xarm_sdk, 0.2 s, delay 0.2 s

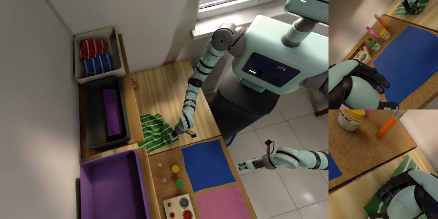R 503 -209 15, -10 4 -99, 90 -42 -10, 28, tips 13 19 105, 18 60 105, 3 59 105. L 425 173 122, 0 0 -100, -80 59 0, 25, tips 13 -20 104, 18 -58 105, 3 -58 105. Base. Camera 669 -96 955, -28 -28 -92, -59 81 -7
right.set_servo_cartesian([502.5, -208.9, 14.6, -174.1, 0.2, 65.3])
right.set_gripper_position(293)
right.move_thumb(12.6, 19.1, 104.5)
right.move_index(17.7, 59.6, 105.0)
right.move_middle(3.3, 59.2, 105.2)
left.set_servo_cartesian([425.1, 172.6, 121.7, 180.0, 0.1, -126.5])
left.set_gripper_position(267)
left.move_thumb(12.7, -20.4, 104.5)
left.move_index(17.5, -58.5, 105.2)
left.move_middle(3.0, -58.3, 105.1)
base.move(0.0, 0.0, 0.0)

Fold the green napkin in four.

right.set_servo_cartesian([499.0, -209.8, 36.5, -175.9, 0.3, 64.4])
right.move_thumb(13.1, 19.5, 104.6)
right.move_index(17.7, 58.6, 106.0)
right.move_middle(3.9, 58.5, 105.1)
left.set_servo_cartesian([425.2, 172.6, 121.7, 180.0, 0.1, -126.5])
left.set_gripper_position(269)
left.move_thumb(12.6, -20.6, 104.8)
left.move_index(17.4, -58.4, 105.6)
base.move(-0.1, 0.0, 0.0)
